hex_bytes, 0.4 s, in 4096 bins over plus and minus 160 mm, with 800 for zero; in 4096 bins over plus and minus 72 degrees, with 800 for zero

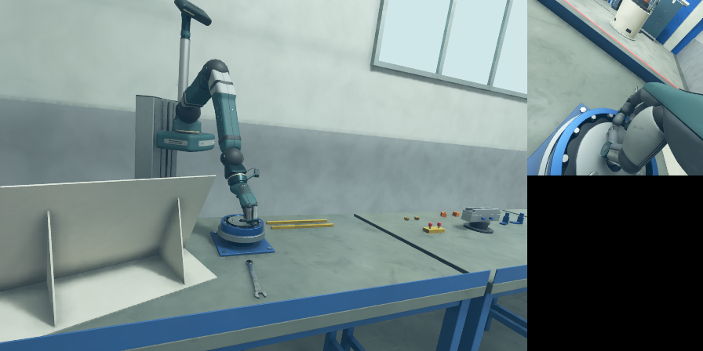R -12 328 867, 15 99 6, 36 0 -93, 3, tips 17 33 106, 18 59 108, 7 44 70. Base. Camera 404, 2 18 98, 100 -10 0

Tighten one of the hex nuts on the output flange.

8127FA8057AF92F951FFF7FE81D7F78007E57F78018017F4800800800
